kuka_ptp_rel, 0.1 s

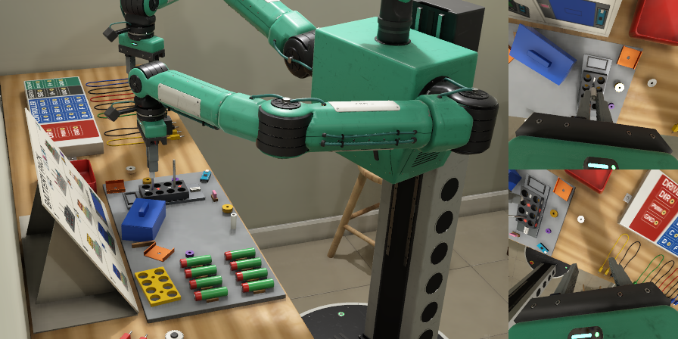R joints -5 108 15 116 110 -90 9, 438 -468 1061, 0 0 -100, 34 -94 0, 60. L joints 94 -17 -91 63 -86 89 -119, 537 -250 952, 0 0 -100, -31 -95 0, 12. Torso joints 578. Camera 1294 1138 1767, -53 -71 -46, -81 59 3

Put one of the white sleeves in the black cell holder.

L: PTP_REL {A1 -0.22, A2 0.04, A3 -0.17, A4 0.09, A5 -0.14, A6 -0.20, A7 0.04}
L: GRIP(0.0)
